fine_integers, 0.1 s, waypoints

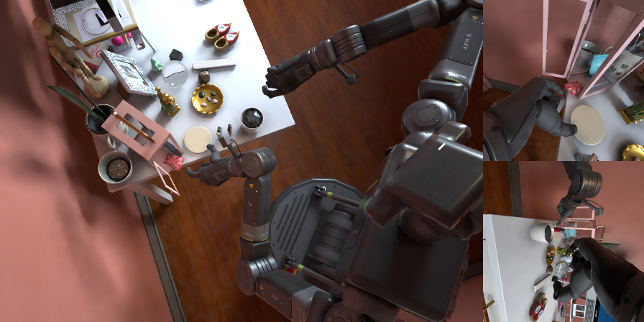R 428 -276 137, 69 -14 -71, 20 98 0, 39, tips 15 10 115, 15 84 116, 6 43 74, -10 40 66, -21 39 59. L 533 -4 23, 65 -32 -69, -32 -94 13, 52, tips 15 -1 124, 15 -92 125, 6 -44 74, -10 -40 66, -21 -39 59. Camera 331 148 1005, 9 -20 -98, -91 -42 0
42803,-27553,13694,2402,23461,-941,3902,1501,962,11507,1507,8397,11615,627,4332,7388,-1008,3957,6626,-2104,3895,5938,53290,-354,2312,26546,-3681,10878,5153,1501,-130,12428,1526,-9215,12490,637,-4351,7380,-960,-4006,6589,-2106,-3910,5927

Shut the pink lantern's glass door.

42708,-27815,13694,2419,23475,-945,3862,1495,956,11506,1492,8410,11641,628,4332,7398,-1013,3961,6592,-2113,3936,5899,53291,-350,2312,26539,-3687,10869,5159,1564,-111,12434,1531,-9212,12493,639,-4352,7353,-962,-4011,6587,-2083,-3903,5932
